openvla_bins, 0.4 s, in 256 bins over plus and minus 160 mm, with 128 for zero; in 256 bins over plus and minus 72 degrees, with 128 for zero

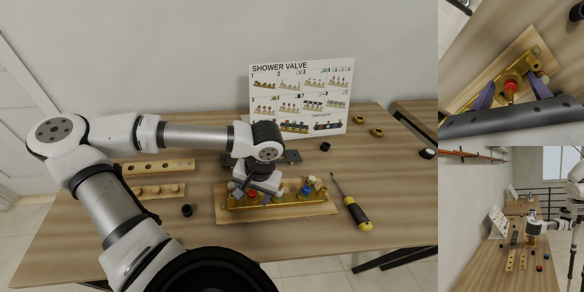R 93 142 544, 0 68 73, -91 -30 28, 70. Base. Head -6 47. Camera 565, 0 -68 -73

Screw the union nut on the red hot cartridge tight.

127 128 128 128 95 93 162 128 128 128 128 128
